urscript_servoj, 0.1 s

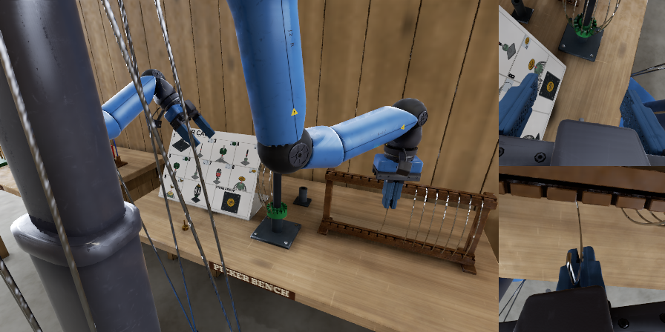R joints 41 2 98 0 -100 -54, 360 -457 939, 0 0 -100, 23 -97 0, 5. L joints 4 -14 124 44 -104 -75, 353 83 1057, 6 -67 -74, -100 -9 0, 94. Torso joints 841. Base. Camera -331 -381 1309, 84 38 -40, 40 -92 -3
servoj([0.7145, 0.0359, 1.7080, 0.0016, -1.7418, -0.9491]) # right
rq_move(241) # right
servoj([0.0628, -0.2383, 2.1725, 0.7639, -1.8201, -1.3015]) # left
rq_move(0) # left
set_torso([0.841])
set_base([0.000, 0.000, 0.0000])

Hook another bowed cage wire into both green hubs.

servoj([0.6738, 0.0070, 1.7584, 0.0018, -1.7628, -1.0659]) # right
rq_move(255) # right
servoj([0.0633, -0.2395, 2.1739, 0.7642, -1.8202, -1.3020]) # left
